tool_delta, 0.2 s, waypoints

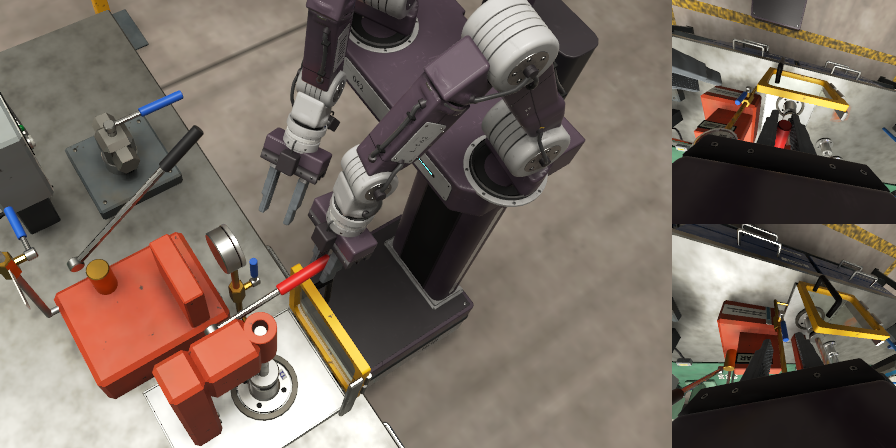R -24 1132 601, -26 84 -48, 88 0 -48, 40. L 58 1072 464, -19 97 -13, 55 -1 -84, 20. Camera 2280, 7 89 45, 100 -7 0

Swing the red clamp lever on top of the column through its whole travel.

R499499502500500500500 L506499533501507500480
